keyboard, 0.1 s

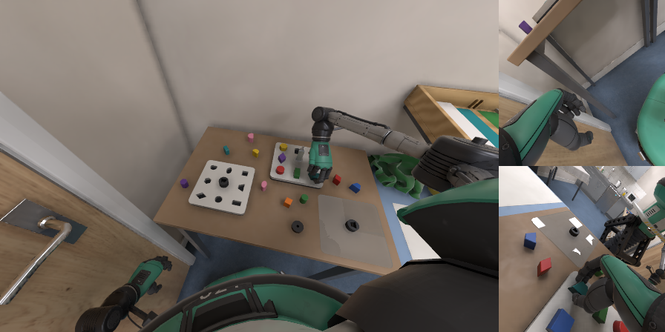R 268 513 372, 0 100 -2, -1 -2 -100, 24, tips 15 27 125, 24 63 124, 6 68 126, -10 43 57, -22 42 52. L -289 707 61, -1 100 -1, -21 -1 -98, 40, tips 15 -19 125, 21 -74 125, 4 -74 125, -12 -75 122, -27 -77 109. Base. Camera 1352, 1 78 63, 100 -2 0

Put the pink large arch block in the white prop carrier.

R> a1 r10 w1 z16 thumb 0 -6 0 index 0 7 1 middle 0 6 0 ring 0 1 1 little 0 1 2
